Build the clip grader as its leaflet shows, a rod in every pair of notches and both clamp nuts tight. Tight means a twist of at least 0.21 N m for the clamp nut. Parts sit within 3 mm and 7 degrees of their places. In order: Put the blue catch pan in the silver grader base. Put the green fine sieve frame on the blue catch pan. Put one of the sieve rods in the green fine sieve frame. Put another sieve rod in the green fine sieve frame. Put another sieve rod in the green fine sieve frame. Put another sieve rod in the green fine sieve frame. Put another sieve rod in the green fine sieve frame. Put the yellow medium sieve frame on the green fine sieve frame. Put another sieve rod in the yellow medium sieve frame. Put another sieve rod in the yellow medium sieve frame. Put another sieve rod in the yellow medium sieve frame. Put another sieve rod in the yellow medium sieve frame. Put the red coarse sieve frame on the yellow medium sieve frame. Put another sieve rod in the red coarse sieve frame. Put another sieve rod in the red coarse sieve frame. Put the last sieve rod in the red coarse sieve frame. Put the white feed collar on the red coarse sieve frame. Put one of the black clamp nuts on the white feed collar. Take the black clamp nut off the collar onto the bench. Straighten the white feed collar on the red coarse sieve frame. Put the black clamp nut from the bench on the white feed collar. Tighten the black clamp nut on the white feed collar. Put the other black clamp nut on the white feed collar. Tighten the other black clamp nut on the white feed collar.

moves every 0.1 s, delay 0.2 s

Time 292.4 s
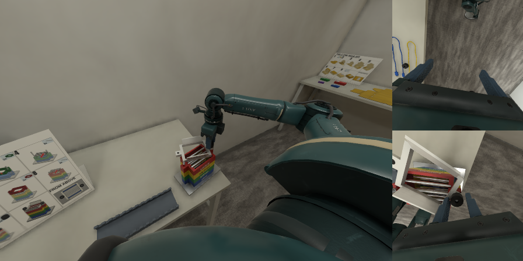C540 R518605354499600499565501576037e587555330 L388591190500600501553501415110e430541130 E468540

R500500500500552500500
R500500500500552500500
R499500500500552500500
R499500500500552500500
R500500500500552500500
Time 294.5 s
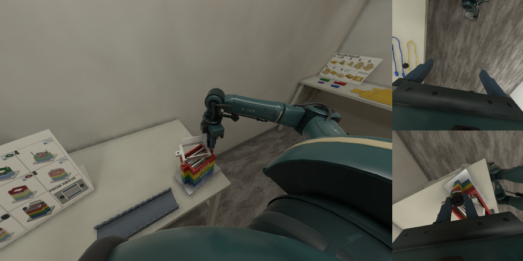C540 R516606352499600501546501411027e587557329 L388591190500600501553501415110e430541130 E468540

R500500501500448500500
R500500501500448500500
R500500501500448500500
R500500501500448500500
R500500501500448500500
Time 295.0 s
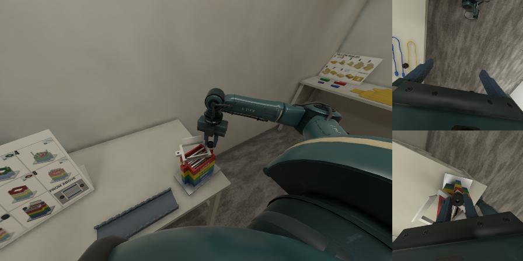C540 R517606352499600500598501478027e587556329 L388591190500600501553501415110e430541130 E468540

R500500501500447500500
R500500501500448500500
R500500501500447500500
R500500501500447500500e500495501
R500500501500448500500
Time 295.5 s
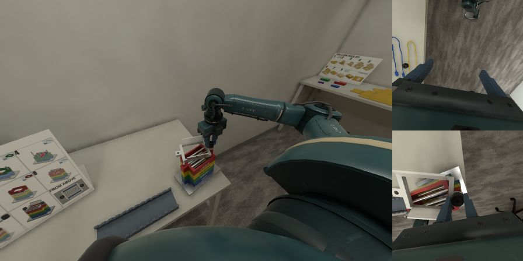C540 R518606353499600499572501569027e587556330 L388591190500600501553501415110e430541130 E468540

R500500501500448500500
R500500501500448500500
R500500501500448500500
R500500501500448500500
R500500501500449500500
